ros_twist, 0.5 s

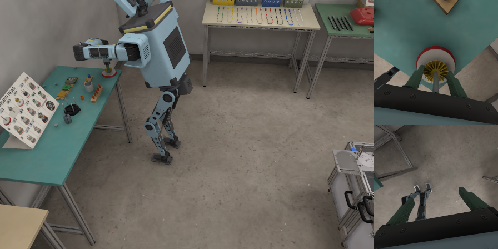R 330 -332 992, -1 1 -100, 0 -100 -1, 110. L 419 37 866, 0 0 -100, 64 -77 0, 55. Base. Camera -827 1626 2107, 25 -67 -70, -94 -34 -2

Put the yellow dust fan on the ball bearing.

right_twist: {linear: {x: 0.000, y: 0.000, z: 0.000}, angular: {x: 0.00, y: 0.00, z: 0.00}}
right_gripper: {position: 0.110}
left_twist: {linear: {x: 0.001, y: 0.000, z: -0.011}, angular: {x: 0.00, y: 0.00, z: 0.00}}
left_gripper: {position: 0.066}
cmd_vel: {linear: {x: 0.000, y: 0.000}, angular: {z: 0.000}}
